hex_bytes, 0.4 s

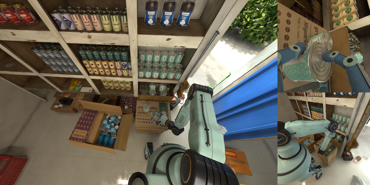R 157 891 300, -60 47 65, 48 -44 76, 52, tips 0 -48 146, 5 3 143, -42 24 146. Base. Camera 1079, 0 85 53, 100 0 0

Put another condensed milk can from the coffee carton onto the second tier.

9BCA076E16CA78189DBCE800800800800800800800800800800800800
